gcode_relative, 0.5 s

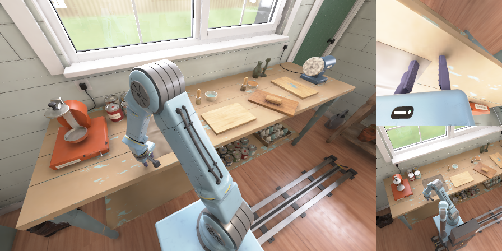R 438 178 893, 0 -2 -100, -68 74 -1, 43. Base. Camera 13 149 1526, 64 -31 -70, -43 -90 0

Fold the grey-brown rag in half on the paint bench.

G91 G1 X16.0 Y-17.2 Z-0.3 A-0.1 B-0.1 C0.0 S27.0
